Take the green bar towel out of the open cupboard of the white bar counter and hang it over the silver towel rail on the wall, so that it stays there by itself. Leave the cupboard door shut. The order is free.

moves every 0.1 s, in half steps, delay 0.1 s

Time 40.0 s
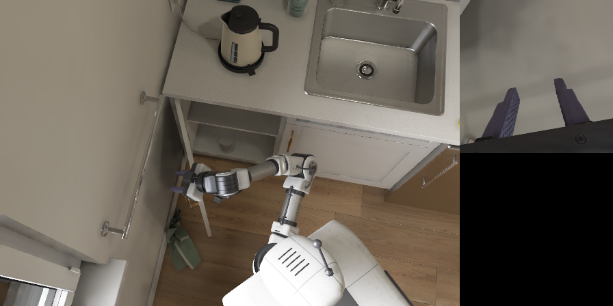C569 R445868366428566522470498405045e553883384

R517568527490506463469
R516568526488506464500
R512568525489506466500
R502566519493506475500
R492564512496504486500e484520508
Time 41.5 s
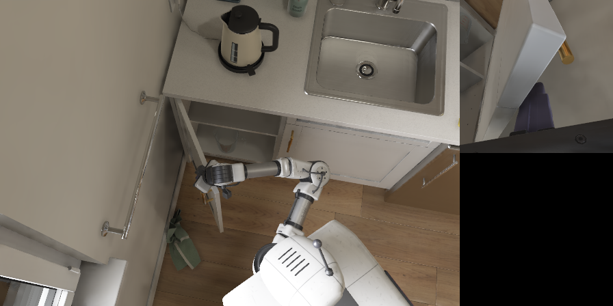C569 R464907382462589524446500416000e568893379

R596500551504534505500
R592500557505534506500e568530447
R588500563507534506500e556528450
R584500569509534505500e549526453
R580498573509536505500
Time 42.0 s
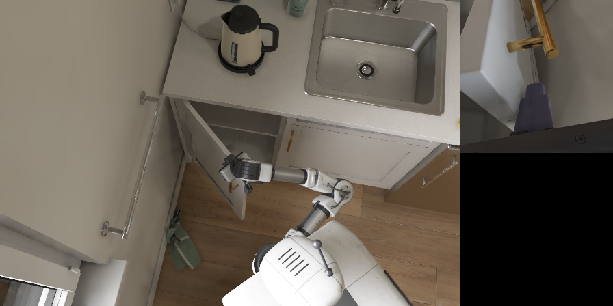C569 R489907396467586539423499436000e587900365

R578500579510536507500
R571498582511536506500
R564500583513536505500
R554500579512534503500
R546500576512530503500e503504497
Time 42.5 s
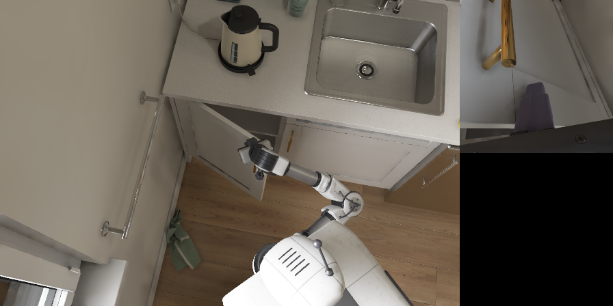C569 R508907416478580556407500464000e595903356

R537498571512526503500e495506504
R529500564510524502500
R523500555509520500500
R521498550509518500500
R516500545507516501500
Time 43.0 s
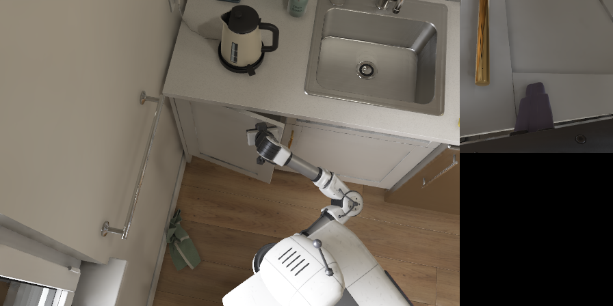C569 R518907434491574567401500487000e595904357

R514500540507514501500
R509500529504510500500
R506498517503506501500
R503498507
R501500502502502499500
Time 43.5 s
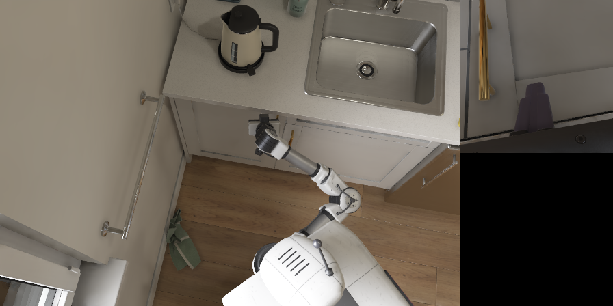C569 R521907443498571571400500498000e593903359

hold
R500500500500500500500
hold
hold
R497504484
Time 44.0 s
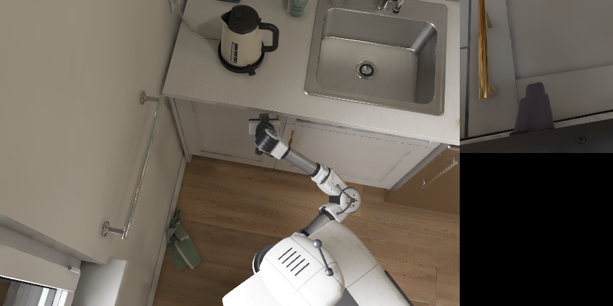C569 R521907443499570571400500498000e593903359

R493510466500500500510
R488518444499498498508e511518486
R482528427497496499513e510526484
R480540417497494497500
R478552418494490496510
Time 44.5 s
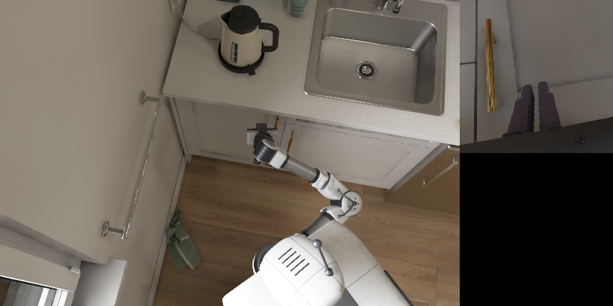C569 R519909434498570571400500497008e595906356

R474570424490482493500
R470584430488476492521
R469592437485472491500e508542474
R470594439484472490528e505542478
R471594441484472490500e503540479
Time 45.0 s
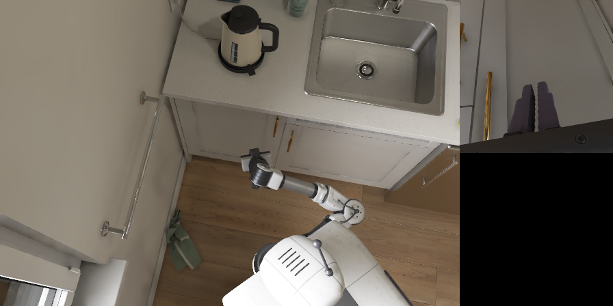C569 R512928413491576564402505480006e598914350

R470596439484470490524e502532481
R470596439484470490500e502532481
R472596438484470490507e500528485
R470594439484470490500e498524490
R472596440484470490507e495522494
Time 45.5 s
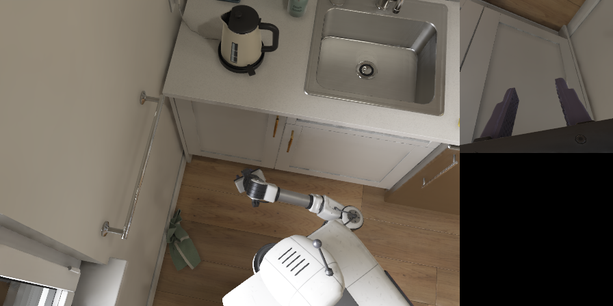C569 R505951399484584551410509457048e599923345

R471596441484470490500e493522499
R472594438484470490507e488520503
R472594438486470489500e486518508
R472594438486472489507e483522515
R472594438484472490500e478522519
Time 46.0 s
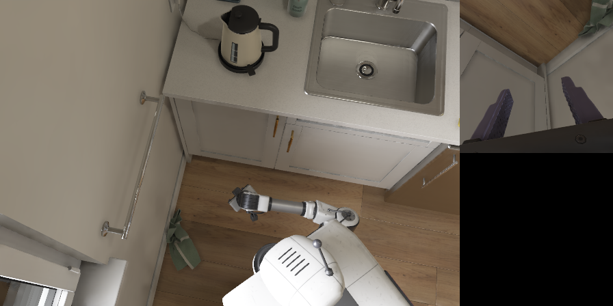C569 R496978381481592533429510431063e597929345

R472594438484470490507e475522522
R474594439484470490500e470522525
R474594439484470490506e466526527
R473590442485472491500e462528526
R477582445487474491503e461528525
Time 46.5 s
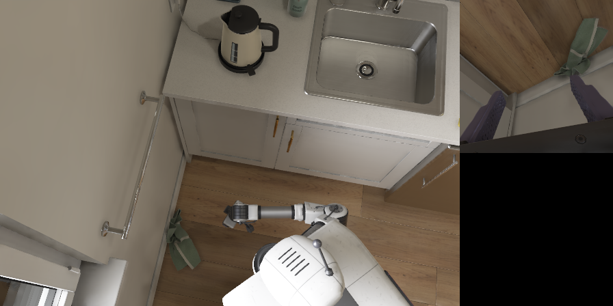C569 R489999365483597515450505413083e589935351

R483562459490480493500e466522518
R490540474494488496500e478516510
R494518487497494499500
hold
hold
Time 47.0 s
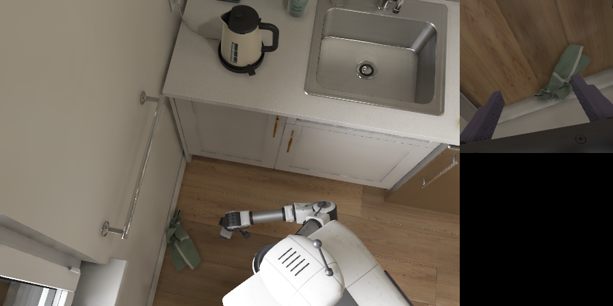C569 R485999356487599505465500406086e582941355

hold
hold
R500508500e500508500
R500524500e500524500
R500540500e500540500
R500552500e498548501
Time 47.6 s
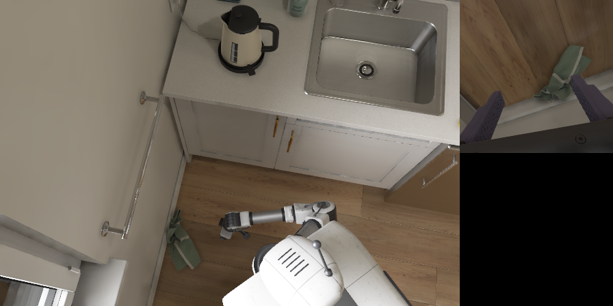C569 R485999356487599505465500406086e582943355

R500558500e497550499
R500552500e497546499
R500544500e500542500
R501540502e500542500
R500542500e500544500
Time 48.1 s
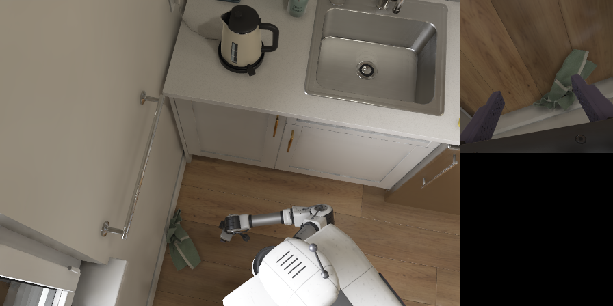C569 R485999356487599505465500406086e581955355

R500538500e500542500
R500528500e501538502
Re501520502
hold
R500500500
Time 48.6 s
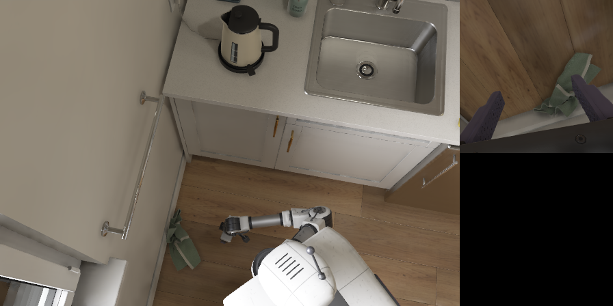C569 R485999356487599505465500406086e582964355

hold
hold
R488514492499496503500
R471528485500490504495
R449548475502482508500e457512531
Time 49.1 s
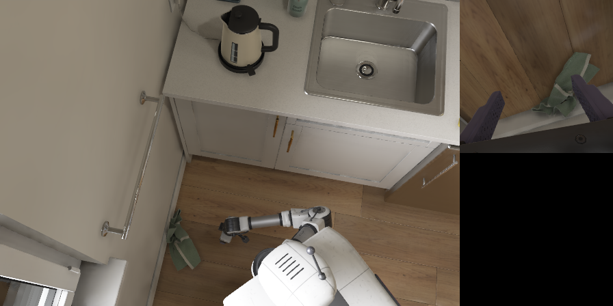C569 R484999355486599505467499406086e581964355

R432564467501478513491e443520533
R423574463500474515500e432524533
R420574460501474517497e426526532
R423572461501472517500e429534517
R422574459501472517496e427538509
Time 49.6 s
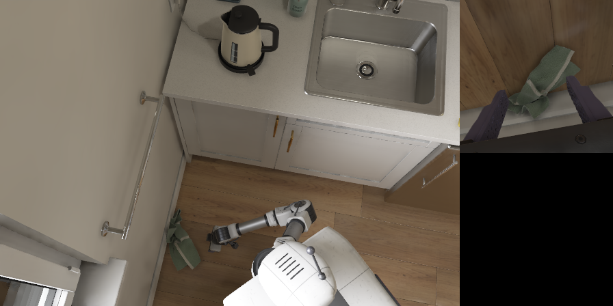C569 R465999346474596501487498401074e566970363

R420574460501474517500e422536507
R422574459501474517497e408524516
R425570462500474515500
R429564464502476514500
R446548474501482513500
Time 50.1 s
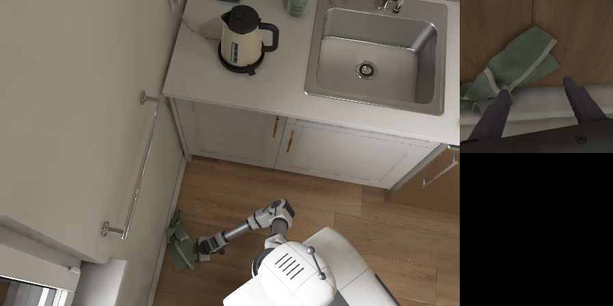C569 R446999336461592494512499401067e544978366

R466530483502488508500
R484514494500494504500
hold
hold
hold
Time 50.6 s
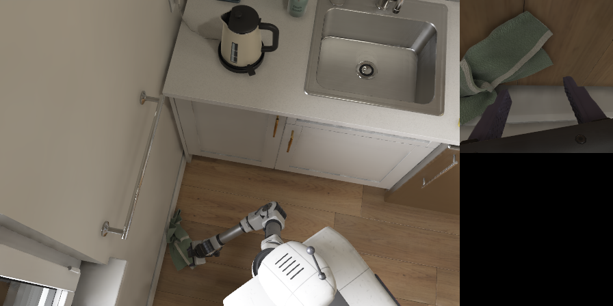C569 R439999332457590491520500402067e535982364

R486510498500498500497
R472520495502496499490
R452536491501494497500e427508498
R438546489499494498484e404508493
R431554490500492500500e394508485
R436556490502492499500e393502479
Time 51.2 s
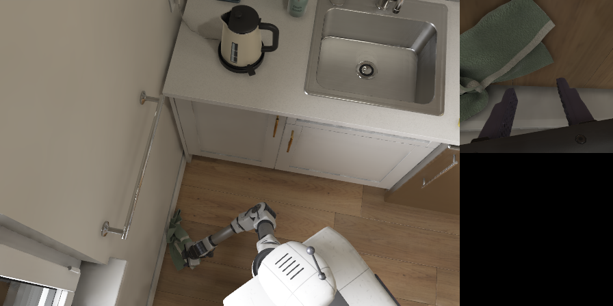C569 R430999331459590490523500403051e522984363

R453558493502494499500e408506472
R472556495
R488552499
R498546501500500500497
R501532502
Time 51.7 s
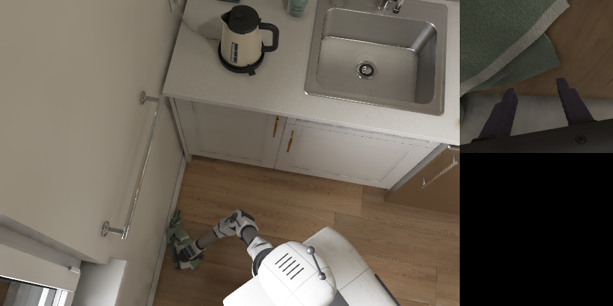C569 R420999329460591489528500404051e501986356

R500520500
R500508500
hold
hold
hold
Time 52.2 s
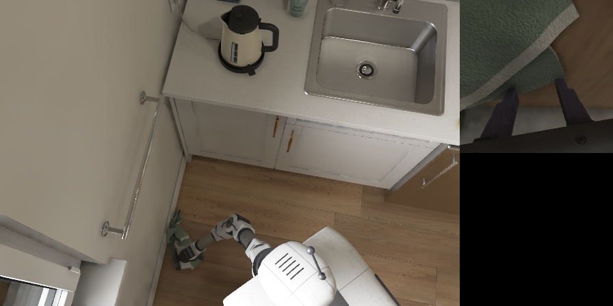C569 R420999329460591489527500404048e498988352

hold
R500502500
R500504500
R500506500
R500506500
R500506500
hold
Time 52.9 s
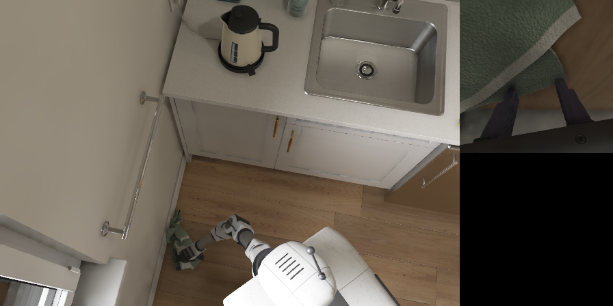C569 R420999329460591488528500404048e497988352

R500504500
R500506500
R502506499
R500506500
hold
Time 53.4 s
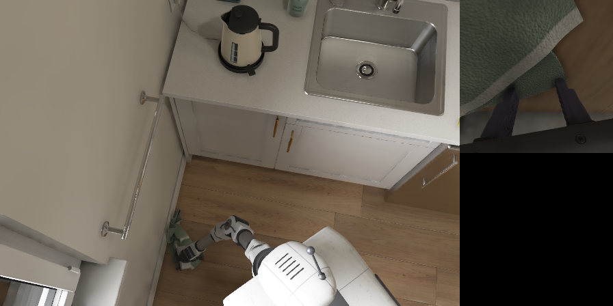C569 R420999329460591488528500404048e496988351

hold
hold
R502504499500500500493
hold
R503504501500500500490
R504504500500500500490e494496501
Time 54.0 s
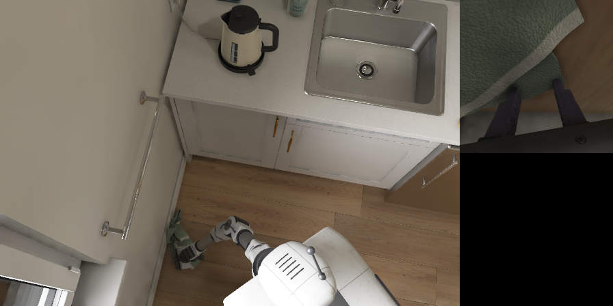C569 R420999329459591489528500404041e496989351

R504504500500500500490e495496503
R504504500499500498490e496498502
R504504500499500498490
R506504499500500500492
R506504499500500500491
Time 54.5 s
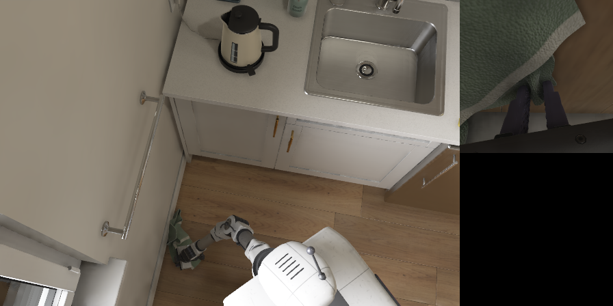C569 R421999330459590488528500404014e496988351

hold
R504504500501500497495
R504504500501500497495
R505504502
hold
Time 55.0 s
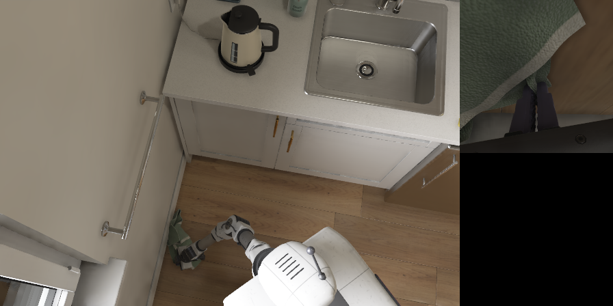C569 R421999330459591489528500404005e497988351

R505504502
R507504501
hold
R505504502
R504502500
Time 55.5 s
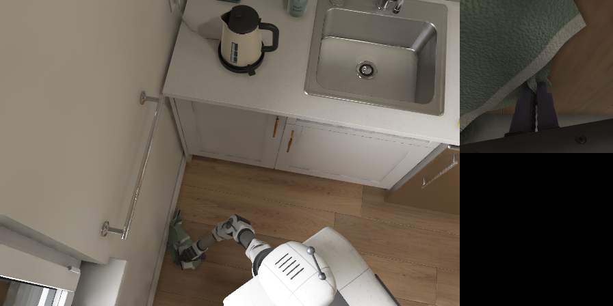C569 R422999330459591489528500404005e498988352

R504492500
R504478500
R503454503
R503432507499502503500
R507418515500506504500
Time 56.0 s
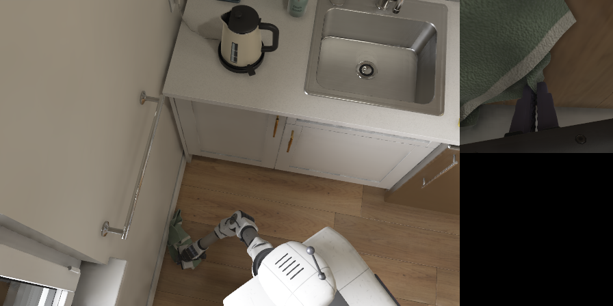C569 R423999330459591489527501404005e502987356

R512410521500508504500
R516404530501512506500
R519398537500514509500
R520396539500516509500e588468532
R521396541500516509500
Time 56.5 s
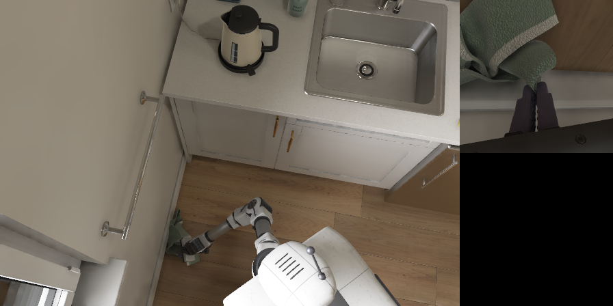C569 R426999336454588493519502402005e520979368

R521396541501516511500
R521398541501516511500
R520396539501516511500e571464511
R520396539500516509500e570464508
R521396541500516509500
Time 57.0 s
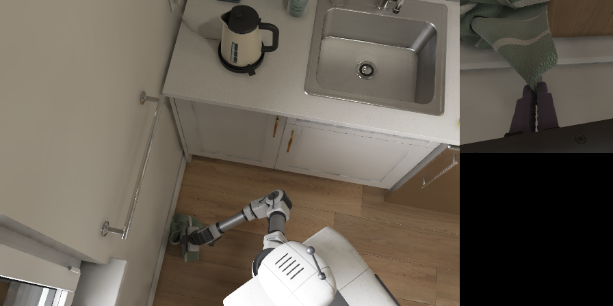C569 R432999348445583501503504400005e540969373

R521396541501516511500
R520396539501516511500
R520398539501516511500e556464498
R521398541500516509500e556464497
R521396541501516511500e551458496
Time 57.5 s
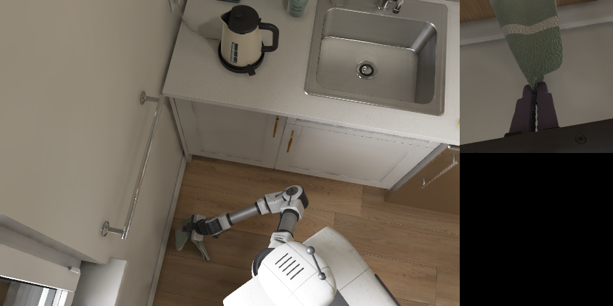C569 R437999358438578510488504401005e557958375

R521394541502516510500e547456496
R520396539501518511500
R522398538501518511500
R520396539501516511500
R521396541502516508500e539452493
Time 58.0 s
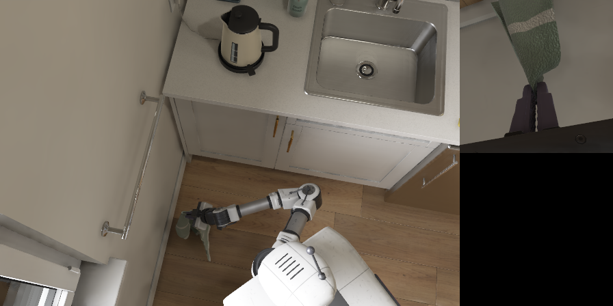C569 R443999369434572520473503404005e569947374

R521396541500516509500
R522400538501516511500
R519406537502514510500
R514430526501510506500
R508454518500508504500
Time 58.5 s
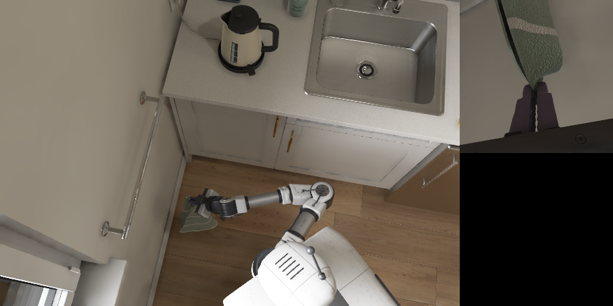C569 R449975379432567530461501408005e578934371

R504480509
R502494504
R500500500
hold
hold
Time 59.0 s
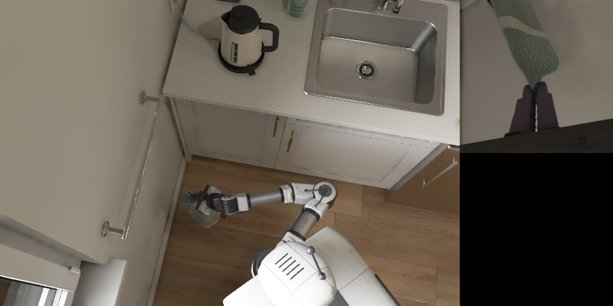C569 R449971381431566531458500409005e580930371

hold
R500498500
R500492500e499502498
R500482500e502488499
R500470500e502474499
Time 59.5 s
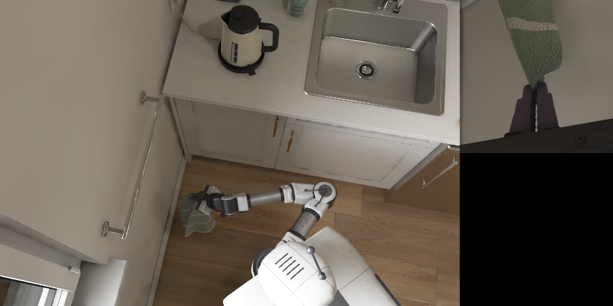C569 R449971380431566531459500409005e580930371

R500462500e500462500
R500452500e500454500
R501446502e500448500
R501440502e501444502
R500454500e500454500
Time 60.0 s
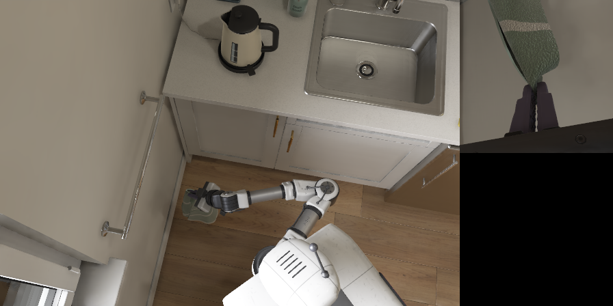C569 R449958381431566531459500409005e580920371

R500458500e500458500
R500456500e502458499
R500452500e500454500
R500454500e500456500
R500454500e500456500
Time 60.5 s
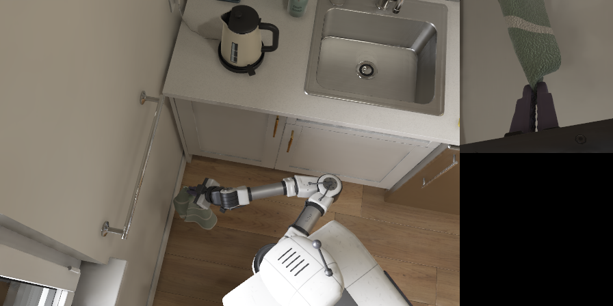C569 R449946381431566531459500409005e580908371

R500458500e502458499
R500454500e500454500
R500452500e500454500
R500454500e500454500
R500454500e500454500
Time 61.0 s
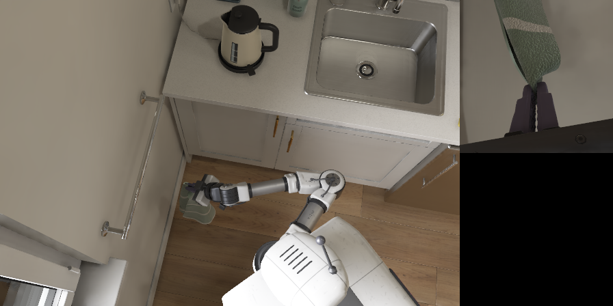C569 R449934381431566531459500409005e580896371

R500454500e502454499
R500450500e502452499
R500452500e502454499
R500452500e500454500
R500456500e502456499
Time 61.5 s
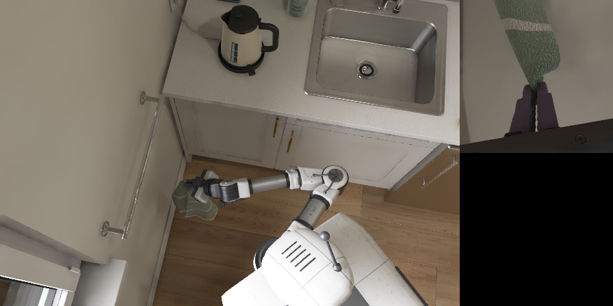C569 R449922380431566531459500409005e580883371

R500462500e501460497
R501474502e501472497
R501484502e502482499
hold
hold
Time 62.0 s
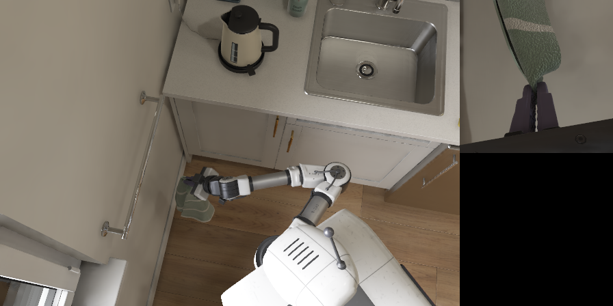C569 R449915381431566531458500409005e580875370

hold
hold
hold
hold
hold
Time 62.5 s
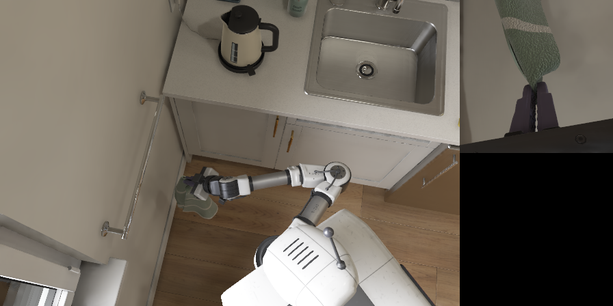C569 R449914381431566531459500409005e580874370

hold
hold
hold
hold
hold
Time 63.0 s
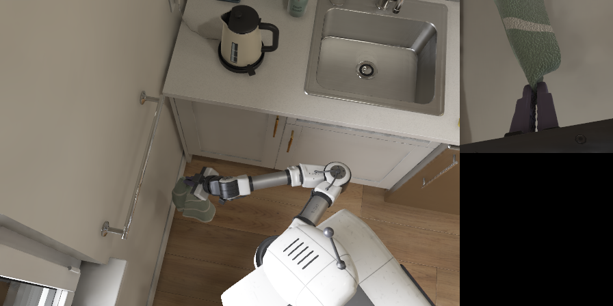C569 R449914381431566531459500409005e580874370

hold
hold
hold
hold
hold
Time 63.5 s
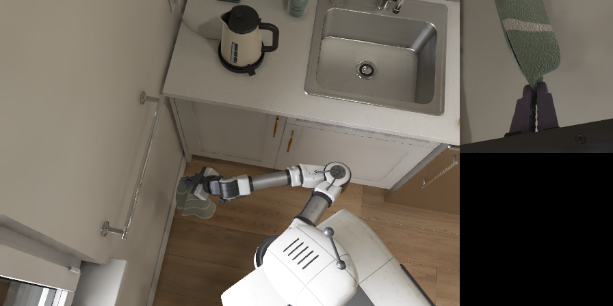C569 R449914381431566531459500409005e580874370

hold
hold
hold
hold
hold
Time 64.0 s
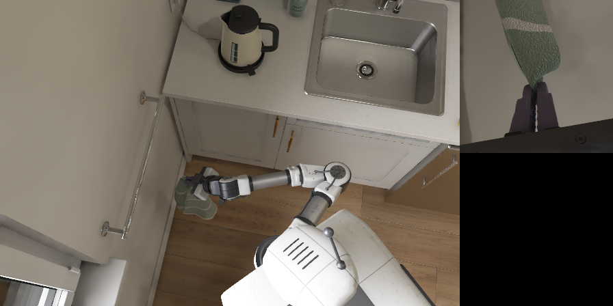C569 R449914381431566531459500409005e580874370

hold
hold
hold
hold
hold
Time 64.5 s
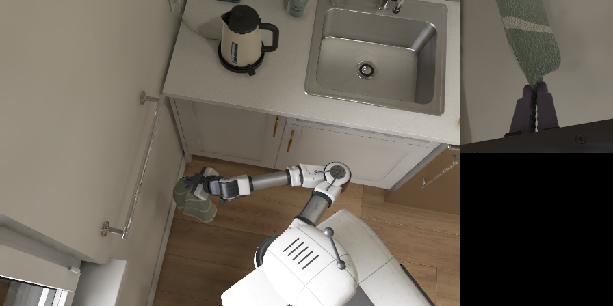C569 R449914381431566531459500409005e580874370

hold
hold
hold
hold
hold
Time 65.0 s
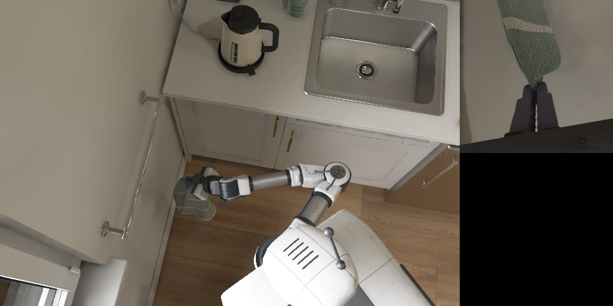C569 R449914381431566531459500409005e580874370

hold
hold
hold
hold
hold
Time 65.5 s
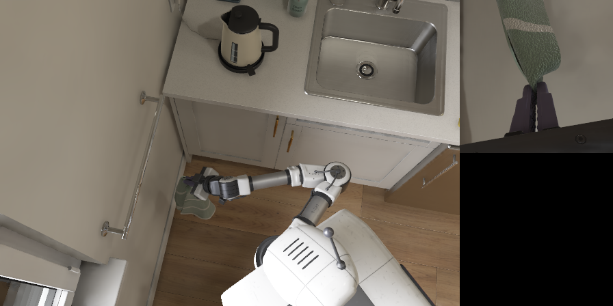C569 R449914381431566531459500409005e580874370

hold
hold
hold
R503482501501500502500
R508458503503500505500
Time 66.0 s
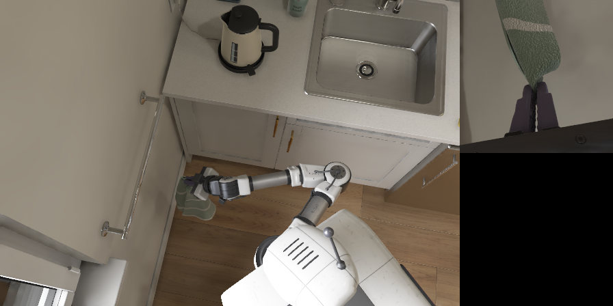C569 R449914381431566531459500409005e580874370

R513428505504500509500
R517406508506500513500
R519392509506498513500e538450472
R519388509507498515500
R518388510507498515500
